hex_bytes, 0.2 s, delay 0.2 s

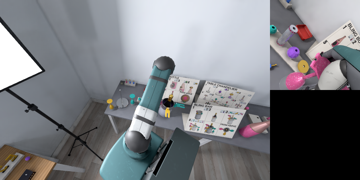R 208 838 561, 15 99 -4, 23 1 97, 43, tips 15 16 124, 24 74 125, 7 75 126. Base. Head -52 49. Camera 993, 0 75 66, 100 0 0

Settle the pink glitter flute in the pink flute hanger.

800800800800800800B178008238008007D88008007D1800800800800800800
